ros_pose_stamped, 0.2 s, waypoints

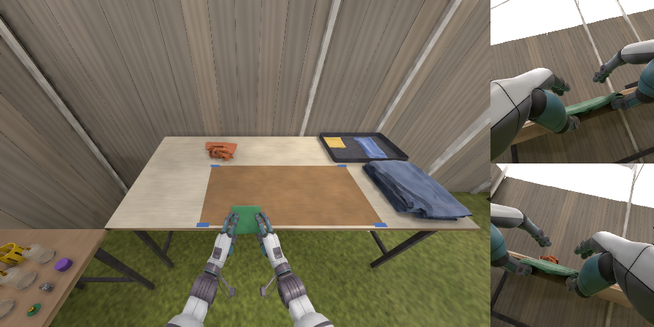R 476 -62 794, 76 39 -52, 56 0 83, 69, tips 22 53 150, 31 141 149, 6 143 153. L 476 45 794, 76 -38 -52, -56 0 -83, 73, tips 21 -48 153, 31 -140 150, 6 -143 153. Base. Head 0 42. Camera 118 0 1551, 74 0 -67, 0 -100 0
right_pose: {position: {x: 0.4760, y: -0.0623, z: 0.7939}, orientation: {x: 0.546, y: 0.679, z: 0.449, w: 0.201}}
right_gripper: {position: 0.0688}
right_thumb: {thumb_x: 0.0225, thumb_y: 0.0528, thumb_z: 0.1503}
right_index: {index_x: 0.0313, index_y: 0.1410, index_z: 0.1488}
right_middle: {middle_x: 0.0060, middle_y: 0.1431, middle_z: 0.1525}
left_pose: {position: {x: 0.4756, y: 0.0451, z: 0.7936}, orientation: {x: -0.548, y: 0.678, z: -0.447, w: 0.202}}
left_gripper: {position: 0.0729}
left_thumb: {thumb_x: 0.0213, thumb_y: -0.0479, thumb_z: 0.1529}
left_index: {index_x: 0.0312, index_y: -0.1396, index_z: 0.1496}
left_middle: {middle_x: 0.0061, middle_y: -0.1428, middle_z: 0.1533}
base: {forward: 0.0000, left: 0.0000, turn_left: 0.000}
head: {pan: -0.001, tilt: 0.732}

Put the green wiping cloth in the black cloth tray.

right_pose: {position: {x: 0.4743, y: -0.0623, z: 0.7999}, orientation: {x: 0.546, y: 0.679, z: 0.449, w: 0.201}}
right_thumb: {thumb_x: 0.0225, thumb_y: 0.0532, thumb_z: 0.1501}
right_index: {index_x: 0.0312, index_y: 0.1412, index_z: 0.1492}
right_middle: {middle_x: 0.0060, middle_y: 0.1431, middle_z: 0.1524}
left_pose: {position: {x: 0.4743, y: 0.0450, z: 0.7996}, orientation: {x: -0.547, y: 0.678, z: -0.448, w: 0.202}}
left_gripper: {position: 0.0722}
left_thumb: {thumb_x: 0.0213, thumb_y: -0.0490, thumb_z: 0.1529}
left_index: {index_x: 0.0316, index_y: -0.1408, index_z: 0.1494}
left_middle: {middle_x: 0.0061, middle_y: -0.1424, middle_z: 0.1532}
base: {forward: 0.0001, left: 0.0001, turn_left: 0.000}
head: {pan: -0.001, tilt: 0.731}
